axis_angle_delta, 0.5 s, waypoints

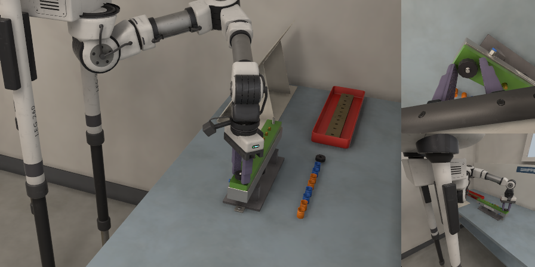R 672 -90 117, 1 0 -100, -70 72 0, 37. Base. Camera 921 -1127 797, -29 83 -47, 94 34 3

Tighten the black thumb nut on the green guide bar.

position: 0.0 0.0 0.0; rotation: -0.01 -0.01 1.00 38.0
base: 0.0 0.0 0.0
